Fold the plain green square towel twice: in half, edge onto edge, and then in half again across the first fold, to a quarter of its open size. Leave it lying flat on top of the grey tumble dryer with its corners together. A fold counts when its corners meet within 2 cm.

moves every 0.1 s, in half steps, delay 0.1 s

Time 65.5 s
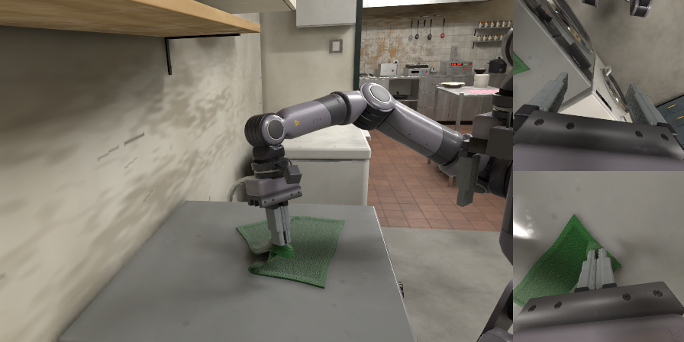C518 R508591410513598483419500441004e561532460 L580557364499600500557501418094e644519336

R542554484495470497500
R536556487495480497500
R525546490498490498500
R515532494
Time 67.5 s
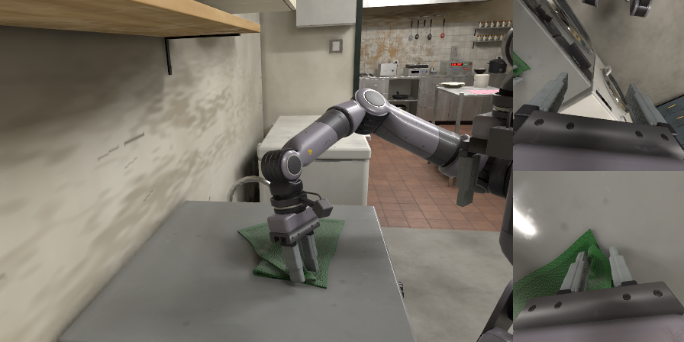C518 R519606406519597483432500426036e559535464 L579557364499600500557501418094e644519336

R527478492502502500500
R531448493502506500500
R516436510502520502500
R485446537503542504500
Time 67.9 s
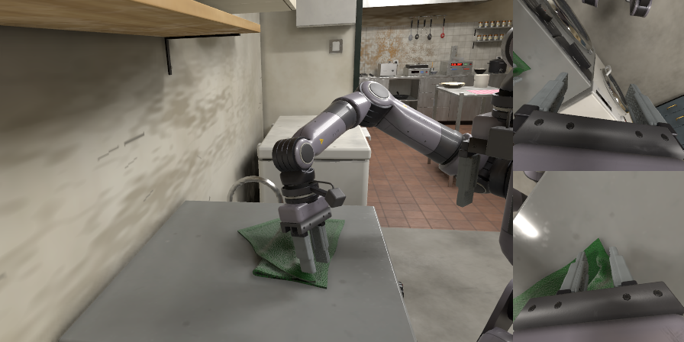C518 R524597406517597483427501432036e563530467 L580557364499600500557501418094e644519336

R462464558505558505500
R453476565505564505500
R449486566501564506500e514500538
R446492571499564506500
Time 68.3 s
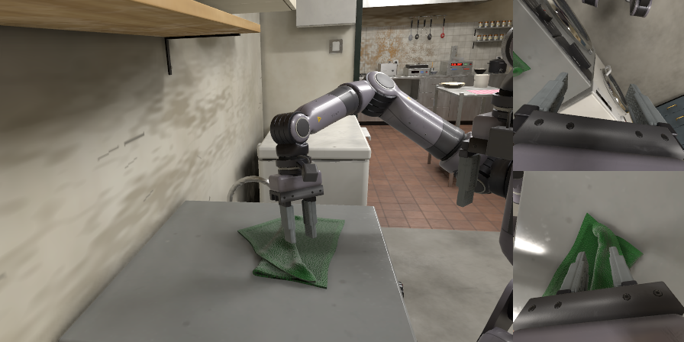C518 R514591419504598481404498471036e568527475 L580557364499600500557501418094e644519336

R444494575497564505500
R444496575497562505500
R441498577495562505500
R441500577490564503500
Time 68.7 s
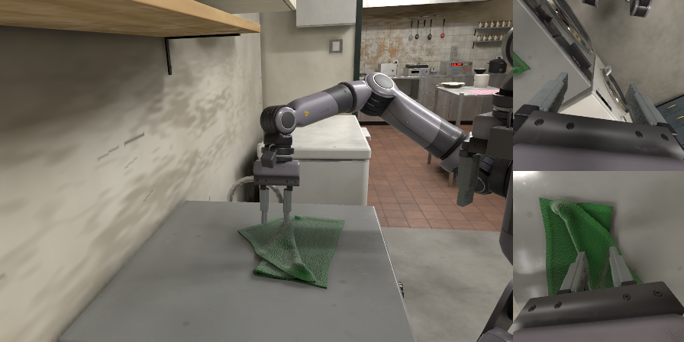C518 R502590436491597479402495519036e570529482 L580557364499600500557501418094e644519336

R441504579488562504500
R441510579488562504500
R442522573486558504500
R449536566486550504500
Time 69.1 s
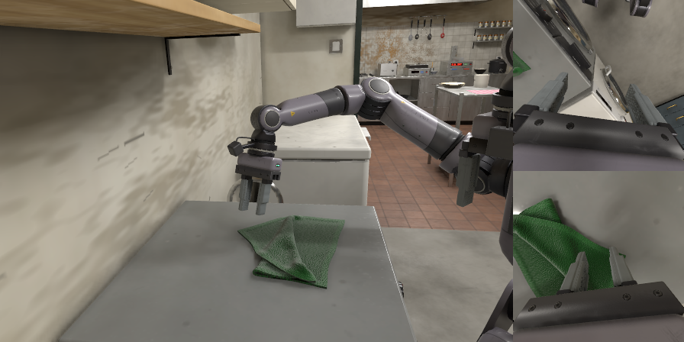C518 R489592453478595477421497562036e570533487 L580557364499600500557501418094e644519336

R461544552490536501500
R473542536492526501500
R483530521496514501500
R493514509498506502500
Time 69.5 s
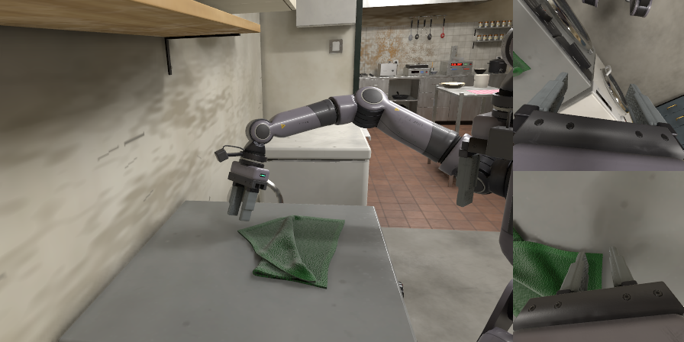C518 R482601462472593477436500577036e568538489 L579557364499600500557501418094e644519336

hold
hold
hold
R505510491503500495500
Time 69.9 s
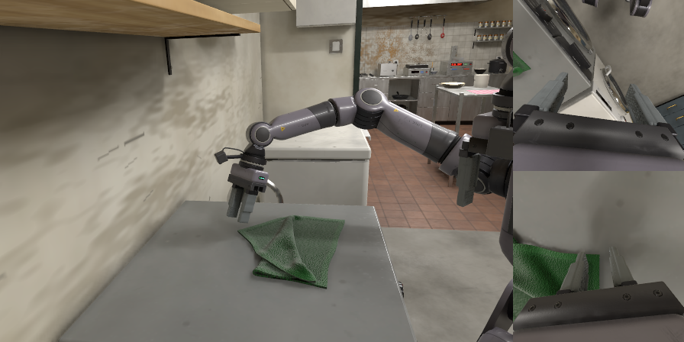C518 R482601462471593476437500578036e568538489 L579557364499600500557501418094e644519336

R515528476507502491500
R516538471507502491500
R510534482505502495500
R503524495
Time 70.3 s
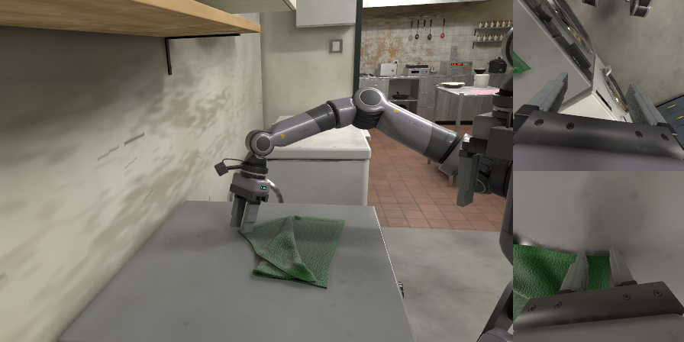C518 R485608457476595481438500578036e566538485 L579557364499600500557501418094e644519336

R502514500
R502514500500500498500
hold
R502512500
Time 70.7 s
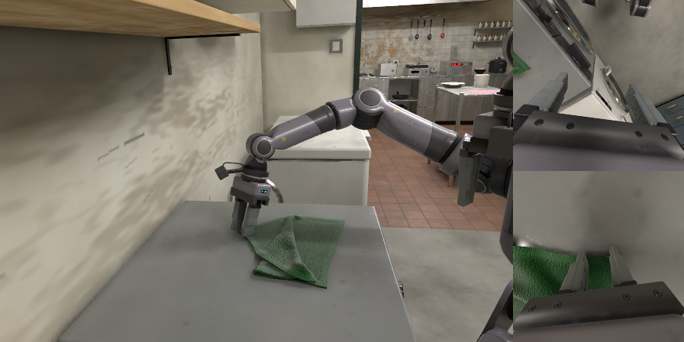C518 R485608457476595481438500579036e566538485 L580557364499600500557501418094e644519336

hold
hold
R502512500500500498494
hold
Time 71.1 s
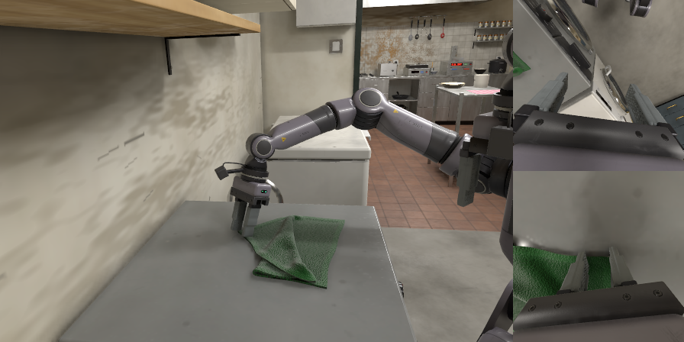C518 R485608457476595481438500579036e566538485 L580557364499600500557501418094e644519336

hold
hold
R500512502500500500494
hold
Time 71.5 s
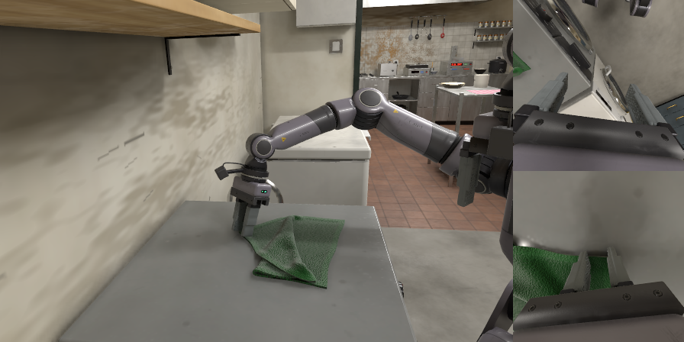C518 R485608457476595481438500578025e566538485 L580557364499600500557501418094e644519336

R500512502502500498494
hold
R501512504500500500494
R501512504500500500500
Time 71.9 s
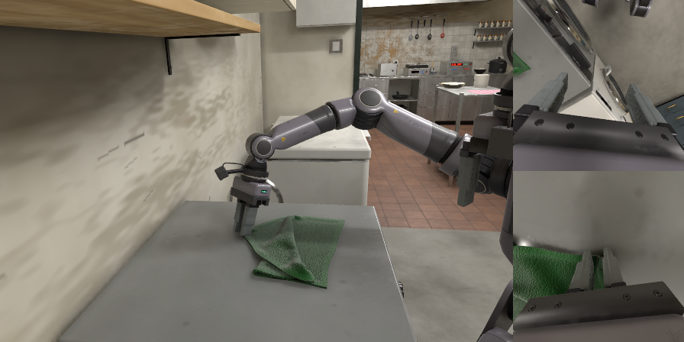C518 R485608457476595481438500578014e566538485 L580557364499600500557501418094e644519336

R501512504500500498495
hold
R501512504502500500497
R501512504502500500500
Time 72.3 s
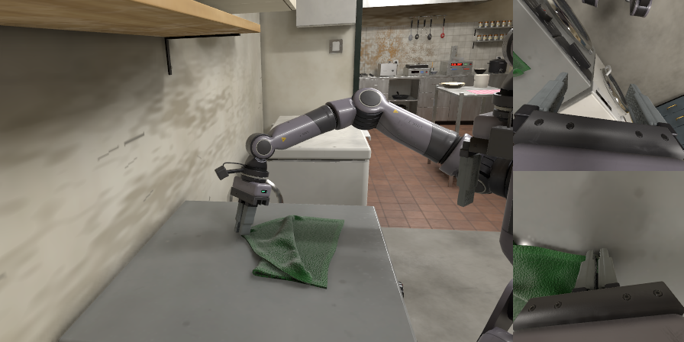C518 R485608457476595481438500578005e566538485 L580557364499600500557501418094e644519336

R500512502500500498497
R500512502500500498500
hold
R500512502502500498504
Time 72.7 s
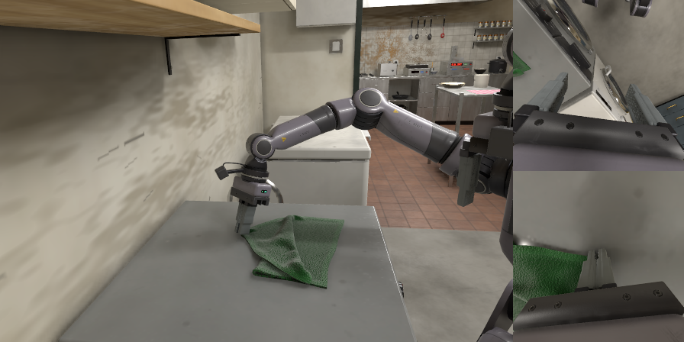C518 R485608457476595481438500578004e566538485 L580557364499600500557501418094e644519336

hold
hold
R500512502500500500500
hold
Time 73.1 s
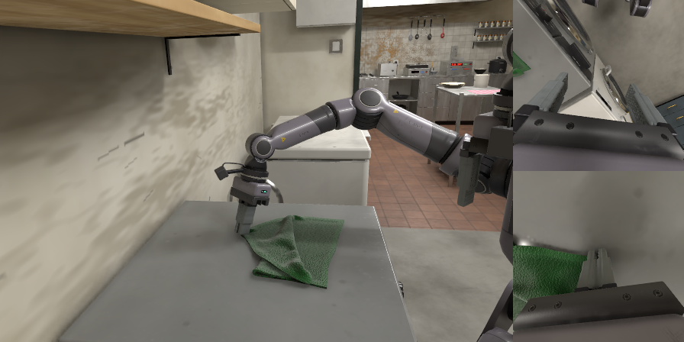C518 R485608457476595481438500579004e566538485 L580557364499600500557501418094e644519336

hold
hold
R504508499500494500500
R512502496502486502500
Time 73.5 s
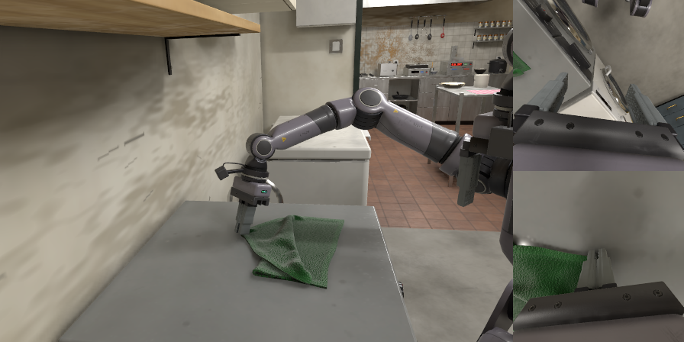C518 R485608457476595481438499578004e566538485 L580557364499600500557501418094e644519336

R521494491503478504500
R526484486503470508500
R528480484505466509500
R532478481505464509500
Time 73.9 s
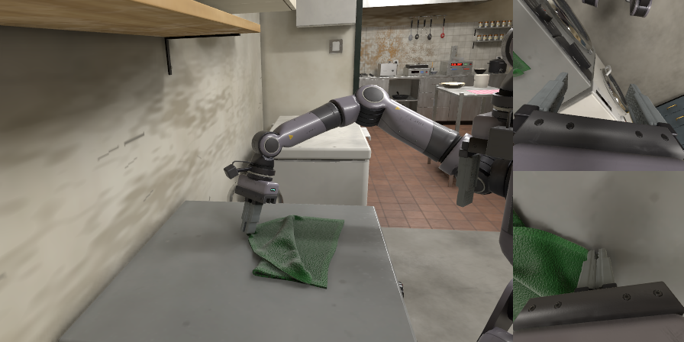C518 R489606454475595479425495565004e569536489 L579557364499600500557501418094e644519336

R534480483505466509500
R536480483505466509500
R536482483505466509500
R538484484505466509500
